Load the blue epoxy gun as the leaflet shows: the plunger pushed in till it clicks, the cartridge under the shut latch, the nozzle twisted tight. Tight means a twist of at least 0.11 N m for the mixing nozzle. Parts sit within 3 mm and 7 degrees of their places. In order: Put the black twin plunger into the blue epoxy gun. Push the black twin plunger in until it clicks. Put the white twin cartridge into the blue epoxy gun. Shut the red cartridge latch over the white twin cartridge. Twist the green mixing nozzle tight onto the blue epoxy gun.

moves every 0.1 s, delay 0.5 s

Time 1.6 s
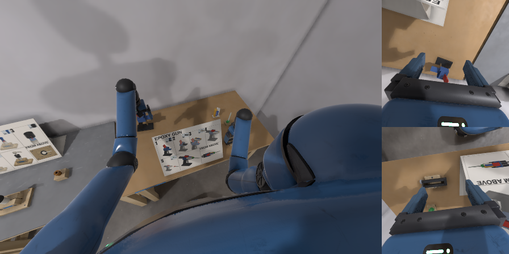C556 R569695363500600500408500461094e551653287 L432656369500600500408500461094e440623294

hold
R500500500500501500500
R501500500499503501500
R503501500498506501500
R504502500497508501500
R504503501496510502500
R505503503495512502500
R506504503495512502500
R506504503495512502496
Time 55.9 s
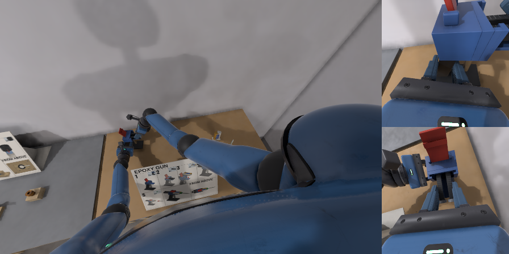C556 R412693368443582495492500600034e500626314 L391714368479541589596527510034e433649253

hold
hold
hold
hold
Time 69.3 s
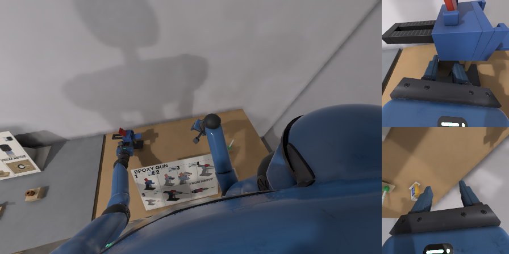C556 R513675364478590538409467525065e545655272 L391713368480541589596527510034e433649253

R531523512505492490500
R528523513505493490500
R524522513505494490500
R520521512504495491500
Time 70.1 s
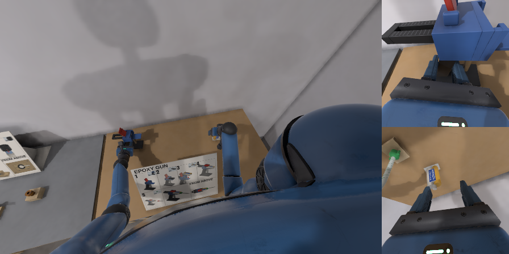C556 R542695372489588546401491494069e546655266 L391713368480541589596527510034e433649253

hold
hold
R500500499
hold
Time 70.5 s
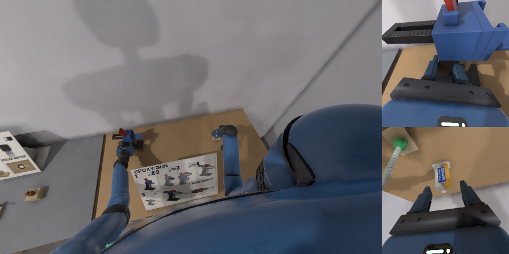C556 R548701376494587549401500489069e546655267 L391713368480541589596527510034e433649253

R499500499
hold
hold
hold
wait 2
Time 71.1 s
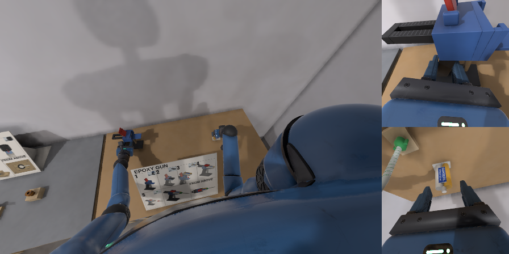C556 R548701376495587550401500489069e546655267 L391713368479541589596527510034e433649253

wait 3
R501502501
R502504501
R503507502
R504510503
R503512504500499500500
R502512505500499500503
R502513506
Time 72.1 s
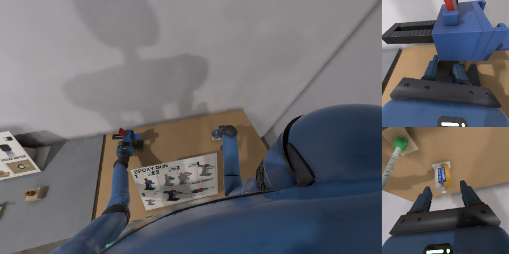C556 R548701376495587550401500489069e546655267 L391713368480541589596527510034e433649253

R501513506500500500496
R500514506
R499513506500500500493
R499511506
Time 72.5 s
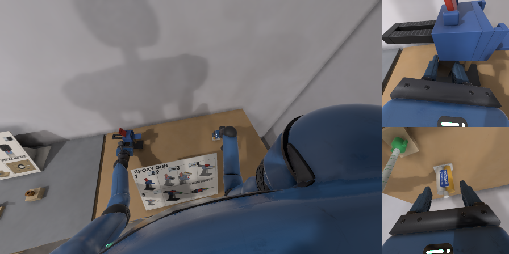C556 R549706377495587549401500489069e546655269 L391713368480541589596527510034e433649253

R499509505500500500491
R500506504
R500504503
hold
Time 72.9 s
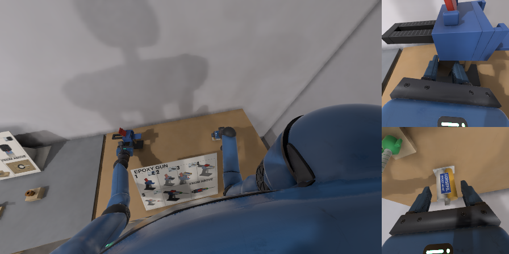C556 R549712380494587549401500488072e547655272 L391713368480541589596527510034e433649253

hold
hold
hold
hold
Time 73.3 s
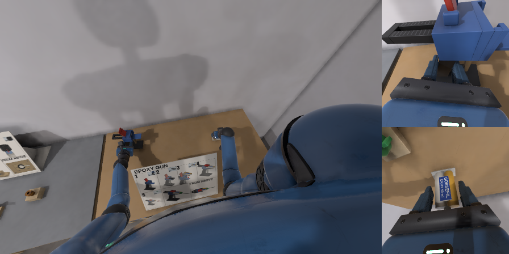C556 R549717383494587549401500488062e547655275 L391713368480541589596527510034e433649253

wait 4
R500499500500500500494
hold
hold
R500500500
R500500500500500500494
hold
R500500500500500500494
hold
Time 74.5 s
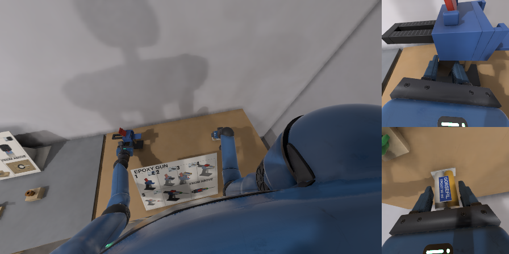C556 R549717383494587549401500488057e547655275 L391713368480541589596527510034e433649253

R500500499500500500494
hold
hold
hold
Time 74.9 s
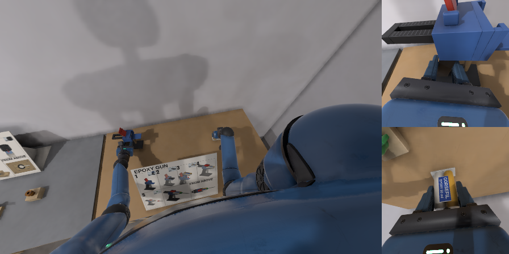C556 R549717383494587549401500488052e547655276 L391713368480541589596527510034e433649253

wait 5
R500494500
R500487500
R499479501500500501500
R497472500499500503500
R492466498498500506500
R486463497497501508500
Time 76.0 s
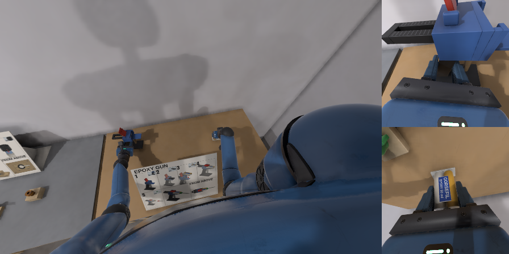C556 R549717383494587549401500488051e547655275 L391713368480541589596527510034e433649253

R482464495497502510500
R480465492497503511500
R476467490497504510500
R472468490496506510500
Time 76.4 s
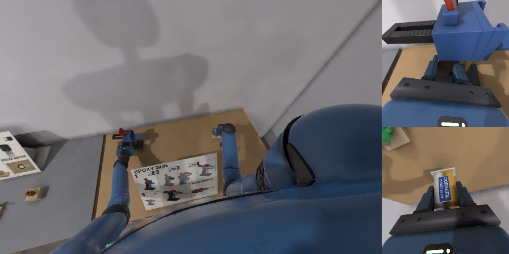C556 R548707383492587548401497488051e547655275 L391713368479541589596527510034e433649253

R471470490496507510500
R471472490497507509500
R470474490497508508500
R469476491496508507500
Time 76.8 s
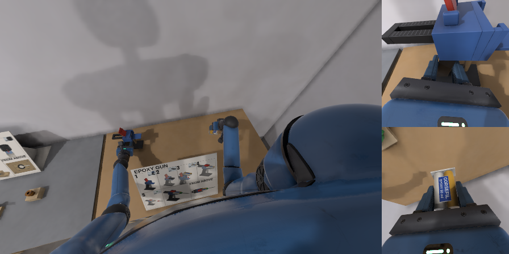C556 R539691380481587545402482493051e547655276 L391713368479541589596527510034e433649253

R467478492496508507500
R467480493495509506500
R466482494495509505500
R464483494494509505500
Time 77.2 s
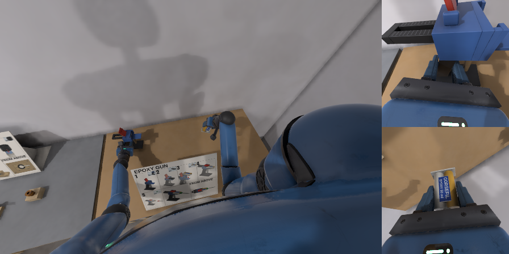C556 R526678376474586543405469505051e546655276 L391713368479541589596527510034e433649253

R464486494493509505500
R464488494493509504500
R463491494492509504500
R463492496491508504500
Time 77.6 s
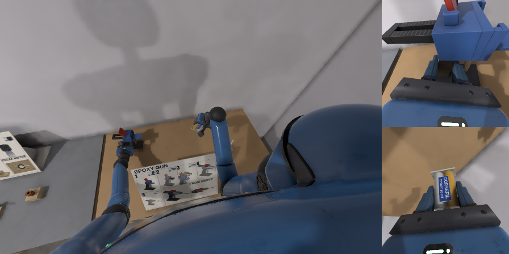C556 R512668372471587540410461520051e544654279 L391713368479541589596527510034e433649253

R462494498491508504500
R461497500490508504500
R461499500489507504500
R461500501488506505500
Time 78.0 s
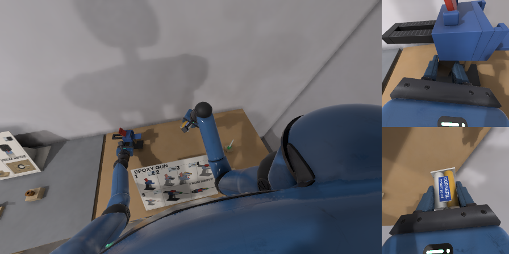C556 R495663370471589536417458537051e539653285 L391713368479541589596527510034e433649253

R461502503488506506500
R462505504487506506500
R465506504487506507500
R468507502488505508500
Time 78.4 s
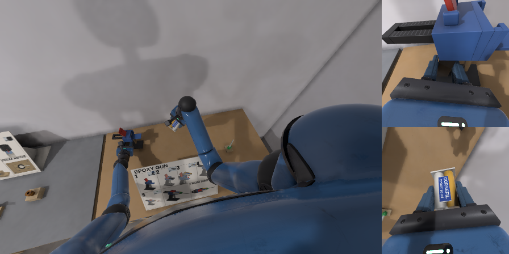C556 R475661369470592523426462556051e528648297 L391713368480541589596527510034e433649253

R470507502489505508500
R471506503489506508500
R473507504489506509500
R475509504489506510500
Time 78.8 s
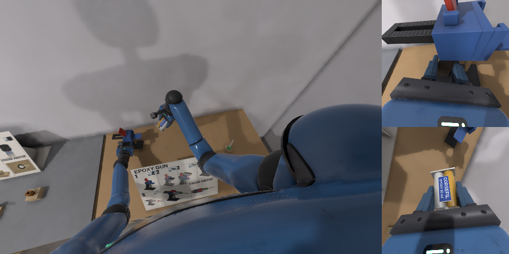C556 R460663371465593510434468568051e522643304 L391713368480541589596527510034e433649253

R477510503489506510500
R478511502490506510500
R480512501491507510500
R481511500491508511500
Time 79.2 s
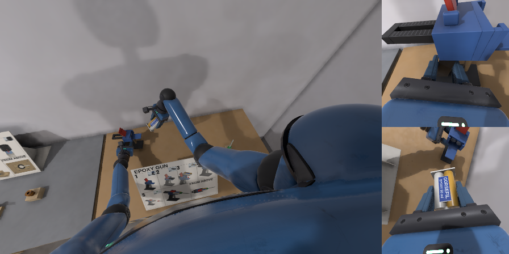C556 R446667372454589496444474579051e517638310 L391713368479541589596527510034e433649253

R481509499492508511500
R481508499492508510500
R483510497492509510500
R485512496493509510500
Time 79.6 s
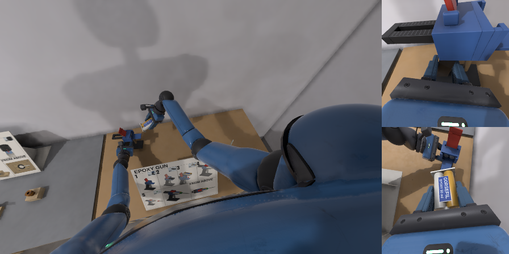C556 R435672373441580487455481587051e514634314 L391713368480541589596527510034e433649253

R485511495493509510500
R485510494493510510500
R486510493494510509500
R486510493495508507500
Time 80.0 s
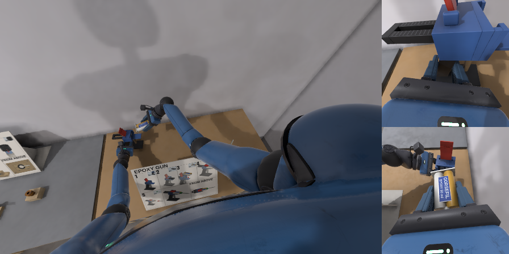C556 R426676373428568484468488594051e513633315 L391713368479541589596527510034e433649253

R488510494497506505500
R491508496498504503500
R496505498
hold
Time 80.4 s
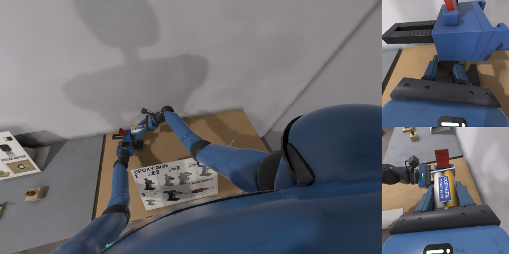C556 R419681370417555489484496599051e514635313 L391713368480541589596527510034e433649253

hold
hold
hold
hold
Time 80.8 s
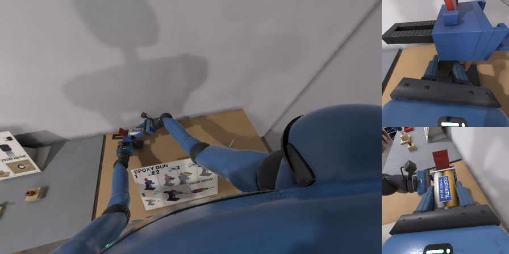C556 R414686368413549493492500600051e513636311 L391713368479541589596527510034e433649253

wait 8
R499500500
R498501499
R498501498
R499502498
R500502499
R500501500
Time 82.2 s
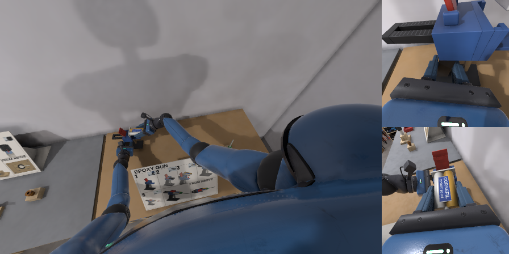C556 R414686368413549493492500600051e512636311 L391713368480541589596527510034e433649253

R500501500
hold
R501500500
R501500500
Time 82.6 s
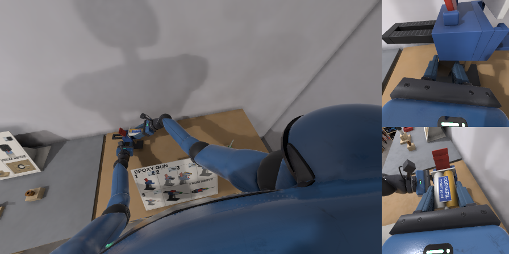C556 R413687368413549493492500600051e512635311 L391713368480541589596527510034e433649253

R501501500
hold
R501500500
R500501500
R500502499
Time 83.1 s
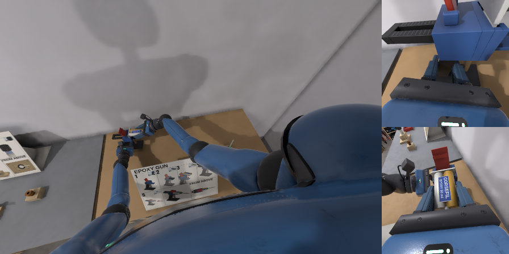C556 R413688368413549493492500600051e511635312 L391713368480541589596527510034e433649253

R500502499
R500503499
R500503499
R500502499
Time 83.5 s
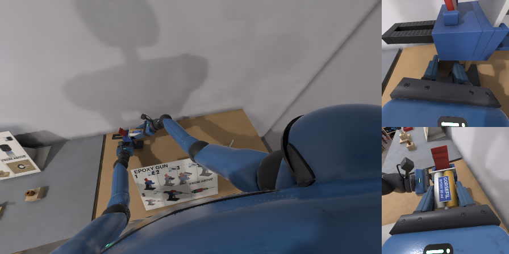C556 R414688368413549493492500600051e511635312 L391713368480541589596527510034e433649253

R500502500
R500503500
R500503500
R500503500
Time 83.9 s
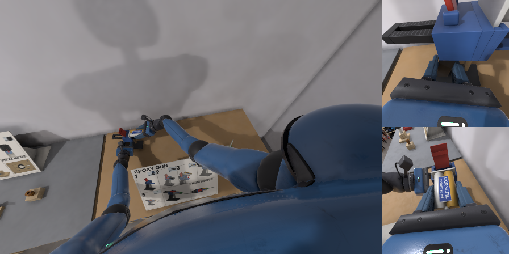C556 R413690368413549493492500600051e511634312 L391713368479541589596527510034e433649253

R500502500
R500502499
R500503499
R500503499
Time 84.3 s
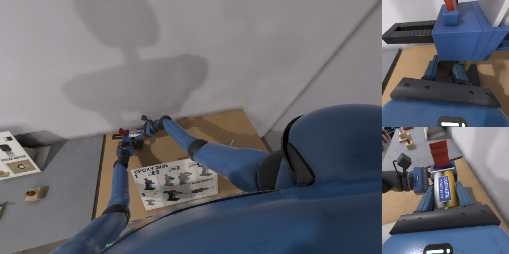C556 R413691368413549493492500600051e510633313 L391713368480541589596527510034e433649253

R500502500
R500502499
R500501499
R500501499
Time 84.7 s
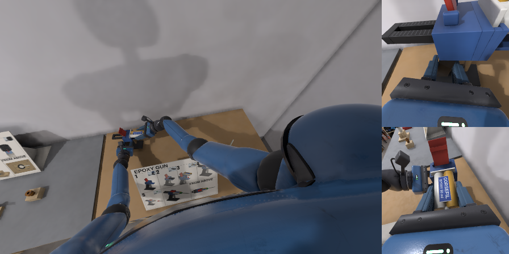C556 R413693368413549493492500600051e510633314 L391713368479541589596527510034e433649253

hold
R500501500
hold
R501500500
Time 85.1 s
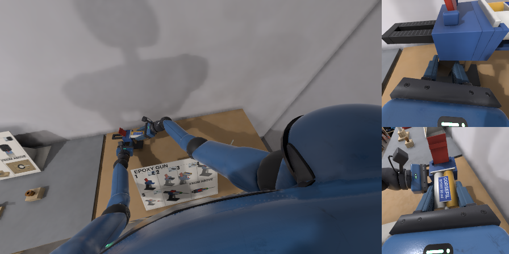C556 R413694368413549493492500600051e509632314 L391713368480541589596527510034e433649253

R500500500
R500501499
hold
R500501499
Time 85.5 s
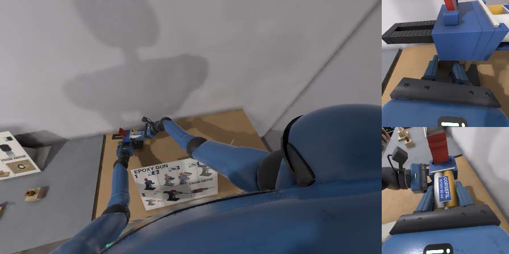C556 R413695368413549493491500600051e509631315 L391713368480541589596527510034e433649253

hold
R500500500
hold
hold
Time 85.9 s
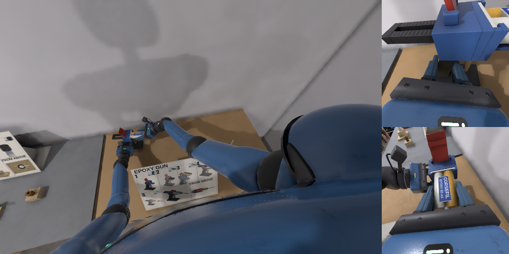C556 R413695368413549493492500600051e509631315 L391713368480541589596527510034e433649253

hold
hold
hold
hold
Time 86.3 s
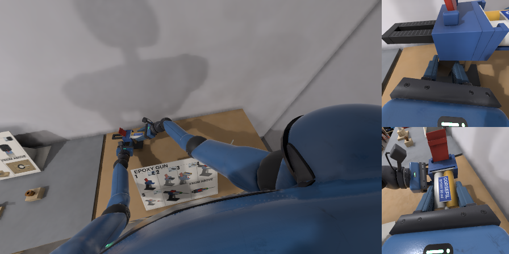C556 R413696368413549493491500600051e508631315 L391713368480541589596527510034e433649253

hold
hold
R500499499500500500514
R500499499500500500513
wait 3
R501500500
hold
R501497500
R502494500500500499500
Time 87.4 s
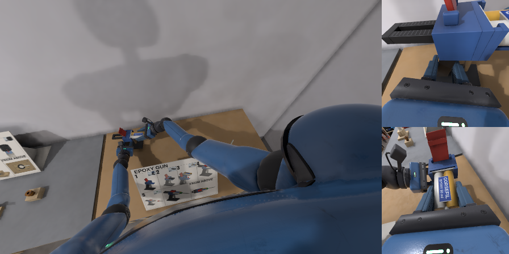C556 R413696368413549493491500600054e508631315 L391713368480541589596527510034e433649253

R502491500500500498500
R502488500500500497500
R502485499501500496500
R501483499501500495500
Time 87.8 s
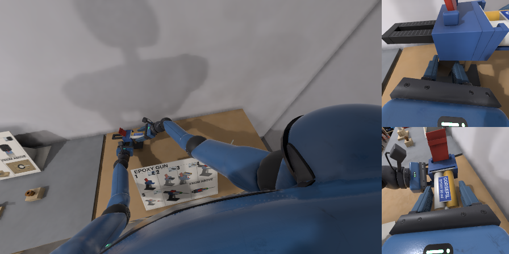C556 R413696368413549493491500600064e508631316 L391713368479541589596527510034e433649253

R499483499500500494500
R498483499501500492495
R496484498501500491500
R494484498501500491494
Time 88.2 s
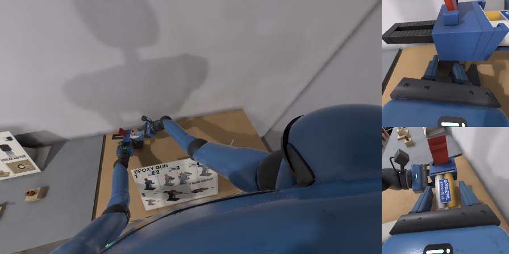C556 R414691368415552493492500600064e511635312 L391713368479541589596527510034e433649253

R493484499501500492500
R492486500500501493494
R490488500500503495500
R489489499500504497494
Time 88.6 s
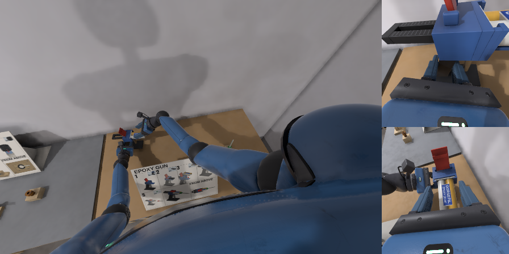C556 R414685368420560494492499600064e511635310 L391713368479541589596527510034e433649253

R487490498500505498500
R485491498500506498494
R483491498500506498500
R482491498500505497494
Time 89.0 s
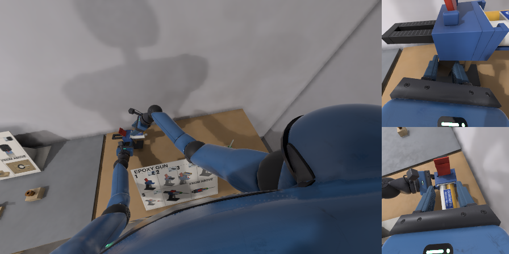C556 R411678367428569495492500600052e506633311 L391713368479541589596527510034e433649253

R482492497500505497500
R483492498500506498494
R484495498500506498500
R484497498500506498494
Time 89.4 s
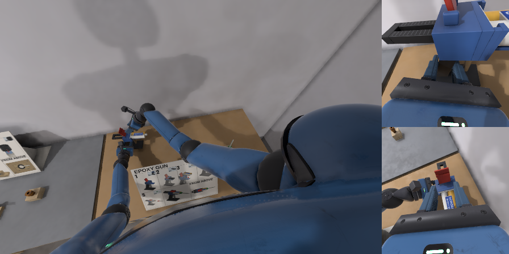C556 R405674367431572500500500600040e502630310 L391713368479541589596527510034e433649253

R483498499500507498500
R483500500500509498494
R484501500500510498500
R487503500500510498494
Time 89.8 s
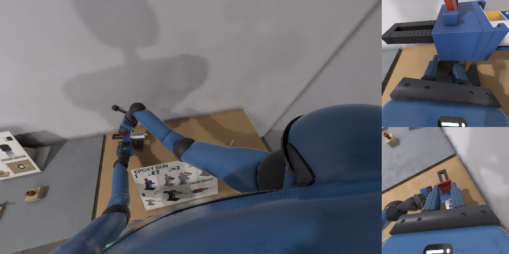C556 R397670366434575506509500600028e496626310 L391713368480541589596527510034e433649253

R492506499500507499500
R497509500500503499497
R500508500
R500507499500500500497
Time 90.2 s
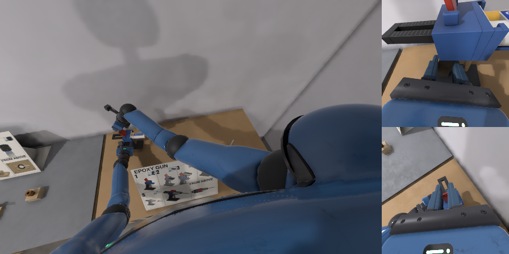C556 R389670366438577513520500598016e489620310 L391713368479541589596527510034e433649253

R501505499
R500501499
hold
hold
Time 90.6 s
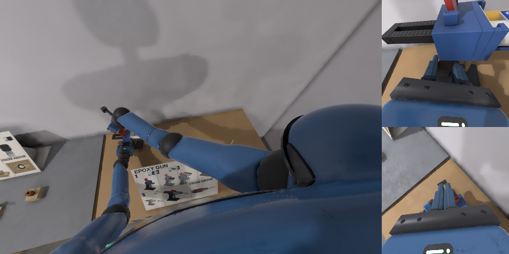C556 R385673366441579519530500595004e484615310 L391713368479541589596527510034e433649253

hold
R501499500
hold
hold
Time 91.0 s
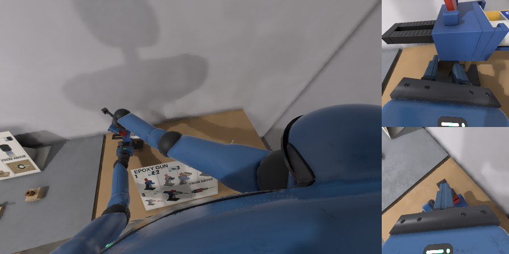C556 R385675366441579519530500595000e484614310 L391713368479541589596527510034e433649253

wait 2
R502500499
R505500499
R507500500
R506499501
R505499501
R506500500
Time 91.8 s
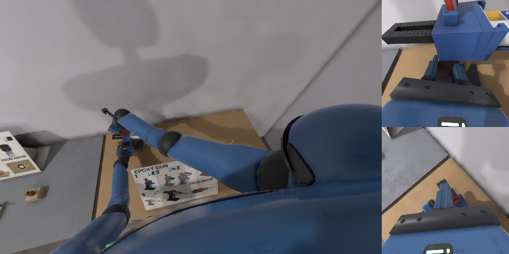C556 R385675366441579519530500595000e484614310 L391713368479541589596527510034e433649253

R506500500
R506500500
R507500500
R507501500
